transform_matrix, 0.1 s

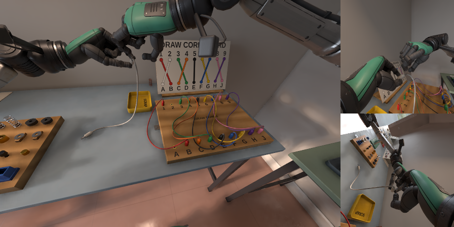R 547 3 1066, 55 28 -79, -1 95 32, 13, tips 17 27 106, 17 68 108, 6 43 74, -10 40 66, -21 39 60. L 563 26 1051, -10 -88 -47, -62 42 -66, 1, tips 15 -35 125, 16 -57 126, 6 -45 63, -10 -42 56, -22 -41 51. Base. Camera 214 -18 1166, 71 -18 -68, -19 -98 6
right matrix: -0.836 -0.007 0.549 0.547 0.173 0.946 0.275 0.003 -0.522 0.325 -0.789 1.066; gripper: 0.013; thumb: 0.017 0.027 0.106; index: 0.017 0.068 0.108; middle: 0.006 0.043 0.074; ring: -0.010 0.040 0.066; little: -0.021 0.039 0.060
left matrix: -0.779 -0.618 -0.102 0.563 -0.222 0.425 -0.878 0.026 0.586 -0.661 -0.468 1.051; gripper: 0.001; thumb: 0.015 -0.035 0.125; index: 0.016 -0.057 0.126; middle: 0.006 -0.045 0.063; ring: -0.010 -0.042 0.056; little: -0.022 -0.041 0.051
base: 0.000 0.000 0.000

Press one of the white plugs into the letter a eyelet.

right little: -0.021 0.039 0.059
left gripper: 0.000; thumb: 0.016 -0.047 0.120; index: 0.018 -0.045 0.122; ring: -0.011 -0.042 0.057; little: -0.021 -0.041 0.051
